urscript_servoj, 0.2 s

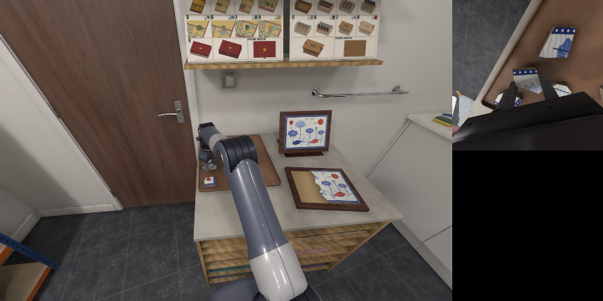R joints -16 64 41 0 76 -37, 669 171 864, 0 0 -100, 80 -60 0, 47. Torso joints 455. Base. Camera 27 146 1492, 77 -7 -63, -10 -100 0
servoj([-0.2725, 1.1100, 0.7069, -0.0005, 1.3247, -0.6495])
rq_move(145)
set_torso([0.455])
set_base([0.000, 0.000, 0.0000])

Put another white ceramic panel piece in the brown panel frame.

servoj([-0.2711, 1.1041, 0.7060, -0.0011, 1.3326, -0.6421])
rq_move(169)
set_base([0.000, 0.000, -0.0001])
